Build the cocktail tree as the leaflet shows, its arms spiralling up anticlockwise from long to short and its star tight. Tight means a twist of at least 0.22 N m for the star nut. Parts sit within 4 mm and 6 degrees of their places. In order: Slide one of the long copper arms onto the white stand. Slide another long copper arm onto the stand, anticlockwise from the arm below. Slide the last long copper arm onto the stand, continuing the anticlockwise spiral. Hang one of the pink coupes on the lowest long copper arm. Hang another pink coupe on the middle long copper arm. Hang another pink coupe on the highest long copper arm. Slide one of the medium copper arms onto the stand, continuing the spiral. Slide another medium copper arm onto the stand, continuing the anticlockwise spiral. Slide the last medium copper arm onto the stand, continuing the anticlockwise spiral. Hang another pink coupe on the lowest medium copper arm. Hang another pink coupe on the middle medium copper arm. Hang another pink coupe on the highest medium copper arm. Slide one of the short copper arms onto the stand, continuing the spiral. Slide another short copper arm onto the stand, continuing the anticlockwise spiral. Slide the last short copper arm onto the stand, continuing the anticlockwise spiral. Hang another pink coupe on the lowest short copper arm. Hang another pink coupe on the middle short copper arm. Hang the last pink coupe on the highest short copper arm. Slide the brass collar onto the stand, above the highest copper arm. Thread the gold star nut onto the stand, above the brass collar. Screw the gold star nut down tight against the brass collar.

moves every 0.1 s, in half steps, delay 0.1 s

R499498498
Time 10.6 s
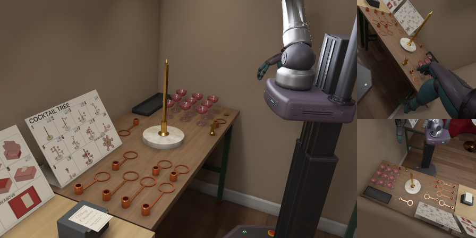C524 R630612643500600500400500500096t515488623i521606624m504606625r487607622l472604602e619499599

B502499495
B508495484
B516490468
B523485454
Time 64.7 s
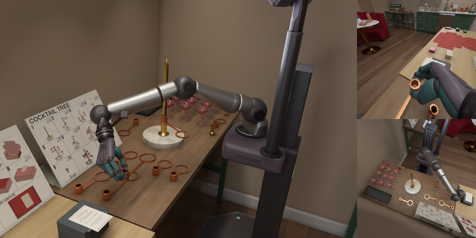C524 R464658479556582490482500402023t515526624i524564625m506564625r490543556l478541551e514598551

R504444501e499454498
R504446501e499456496
R504450501e499458496
R504452501e499460496
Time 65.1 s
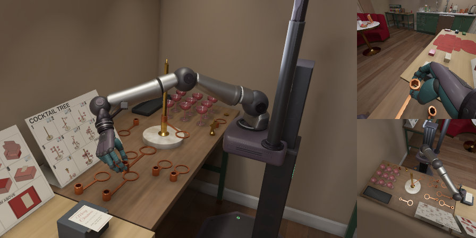C524 R464650479556582490482500402023t515526624i524564625m506564625r490543556l478541551e515589551

R503452503e499460496
R501454502e499462496
R501450502e497460495
R504448501e497458497
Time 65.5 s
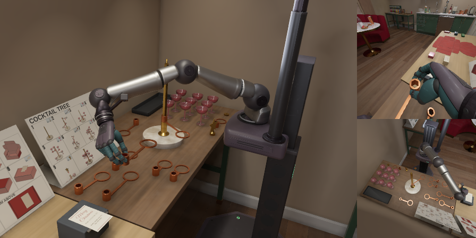C524 R464643479556582490482500402023t515526624i524564625m506564625r490543556l478541551e515584551

R504446501e499456498
R504448501e499456498
R504448501e499456496
R504450501e499458496
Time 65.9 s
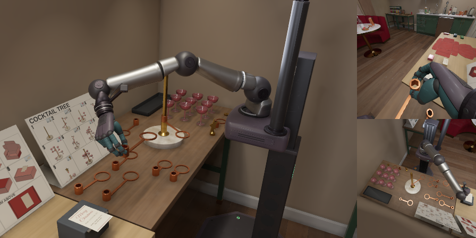C524 R464634479556582490482500402023t515526624i524564625m506564625r490543556l478541551e514573551

R504452501e499460496
R504450501e499460496
R503452503e499460496
R503454503e497462495
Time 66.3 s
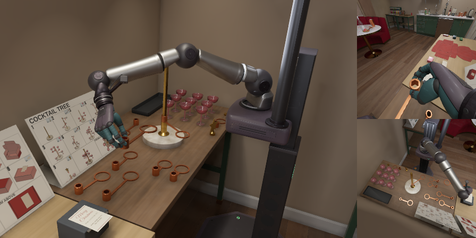C524 R464626479556582490482500402023t515526624i524564625m506564625r490543556l478541551e515566551

R503462503e497464495
R504472501e497474495
R504482501e497486497
Re497498497
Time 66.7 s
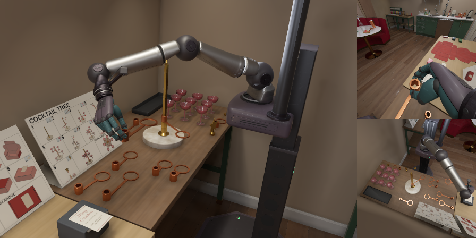C524 R464620479556582490482500402023t515526624i524564625m506564625r490543556l478541551e514560551

hold
hold
R504492507500502500500
R507488514500504500500
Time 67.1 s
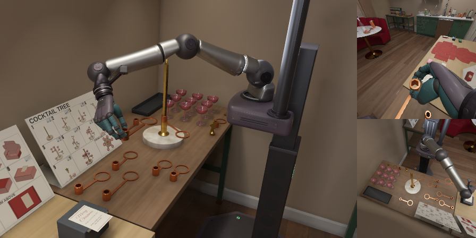C524 R464620479556582490482500402023t515526624i524564625m506564625r490543556l478541551e514559551

R510480525500506500500
R513472536500510500500t506531489
R515462547502514500500
R518456558502518500500
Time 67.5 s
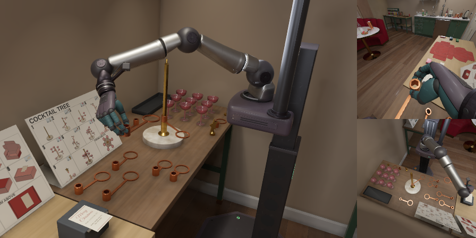C524 R465616484556582486476500403023t515526624i524564625m506564625r490543556l478541551e516551557

R523446572500520500500
R527440581500524500500
R528434590500526500500
R530432592502528499500
